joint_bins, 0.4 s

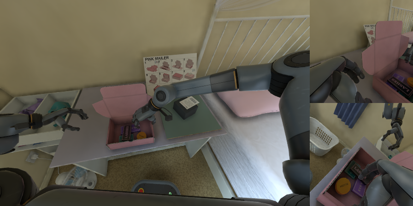R joints 96 46 -107 103 -54 31 126, 412 69 876, 8 -4 -100, -21 98 -6, 63, tips 17 7 124, 27 86 125, 6 87 125, -16 87 121. L joints 73 128 -123 117 3 38 104, 381 389 912, -2 -60 -80, -98 15 -9, 47, tips 17 -15 123, 26 -78 125, 6 -78 125, -15 -79 121. Torso joints 609. Base. Head 3 48. Camera 129 4 1362, 67 4 -74, 5 -100 0

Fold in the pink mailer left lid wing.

119 134 128 123 129 132 114 167 128 128 128 128 128 128 128 128 128 128 128 128 120 135 135 138 141 107 163 125 128 128 128 128 128 128 128 128 128 128 128 128 128 128 128 128 128 128
